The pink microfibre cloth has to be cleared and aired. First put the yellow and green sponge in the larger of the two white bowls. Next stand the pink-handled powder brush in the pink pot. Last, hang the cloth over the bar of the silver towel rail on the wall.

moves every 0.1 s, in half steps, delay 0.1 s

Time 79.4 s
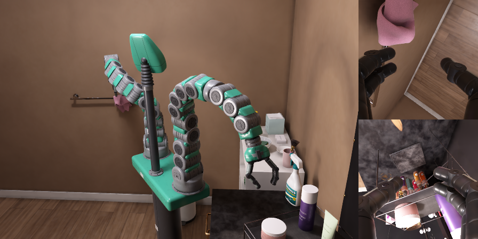C522 R573671499523590464597477505040t500471646i512528647m488528647e517594571 L372669819491591541519542411060t500539645i512462646m488462647e394607729

hold
hold
hold
hold
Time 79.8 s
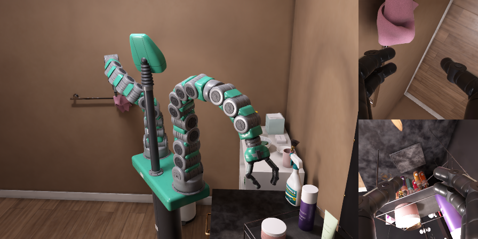C522 R573671499523590464597477505040t500471646i512528647m488528647e517594571 L372669819491591541519542411060t500539645i512462646m488462647e394607729

done
